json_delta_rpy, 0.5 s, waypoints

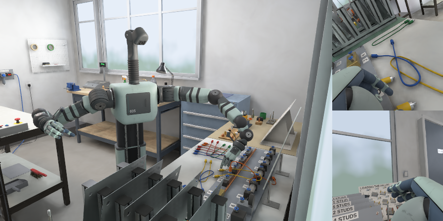R 446 -390 322, 56 72 -41, 81 -37 45, 81, tips 13 -10 103, 18 89 104, 3 90 105, -11 90 102. L 488 344 45, -32 -22 -92, -52 85 -2, 16, tips 12 -19 104, 13 -60 106, 5 -36 62, -8 -34 55. Base. Camera 1384 -378 632, -89 39 -25, 40 91 -1

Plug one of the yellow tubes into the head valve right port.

{"right": {"position": {"x": 0.8, "y": -0.1, "z": -0.2}, "rotation": {"roll": 0.1, "pitch": 0.0, "yaw": 0.0}}, "left": {"position": {"x": -1.6, "y": -2.0, "z": -25.4}, "rotation": {"roll": 0.0, "pitch": -0.1, "yaw": 0.2}, "thumb": {"thumb_x": 0.1, "thumb_y": 0.4, "thumb_z": 0.8}, "index": {"index_x": -0.1, "index_y": -0.1, "index_z": 0.0}, "middle": {"middle_x": -0.1, "middle_y": 0.0, "middle_z": -0.4}, "ring": {"ring_x": 0.0, "ring_y": -0.1, "ring_z": -0.2}}, "base": {"forward": 0.2, "left": -0.3, "turn_left": 0.0}}
